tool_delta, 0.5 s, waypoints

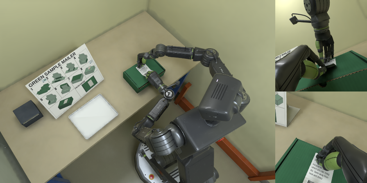R 114 1183 784, -18 92 -36, -63 17 76, 0, tips 15 41 124, 21 51 126, 4 49 124, -12 47 119, -28 90 109. L 183 1179 726, -36 65 67, 51 74 -44, 0, tips 15 -39 124, 17 -51 125, 6 -44 66, -10 -41 59, -22 -40 53. Base. Camera 1280, 8 89 44, 100 -8 0

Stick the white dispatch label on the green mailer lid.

R505482492501500501500t501504499i500496498m500500500r499505503l500500500 L499500501500500500500t501494498i501504499m500500500r500500500l500500500 B500500500
